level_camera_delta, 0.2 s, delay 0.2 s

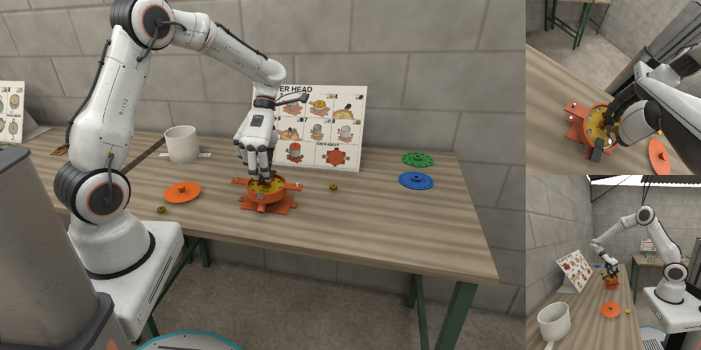R -31 519 863, 0 100 0, -38 0 -93, 13, tips 18 47 176, 35 81 178, 9 82 177, -14 61 79, -31 59 72. Base. Camera 627, -4 52 86, 100 7 0

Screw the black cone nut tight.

R500500500500532500487t509527491i496486495m499489495r499500500l501500500 B500500500
